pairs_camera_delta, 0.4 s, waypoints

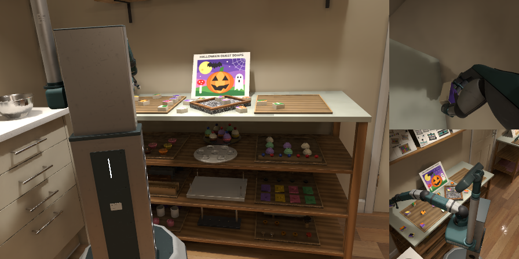R -406 -305 2117, 35 77 54, -47 -35 81, 37, tips 15 19 125, 21 71 126, 4 71 125. Base. Camera 402, -6 -95 -31

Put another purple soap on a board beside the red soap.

position x=+57 y=+39 z=-137 rotation rx=+0.1 ry=+4.3 rz=+1.4 grip=-15 thumb thumb_x=+0 thumb_y=+9 thumb_z=-1 index index_x=+0 index_y=-5 index_z=-1 middle middle_x=+0 middle_y=-3 middle_z=-1 | base forward=+0 left=+0 turn_left=+0.0
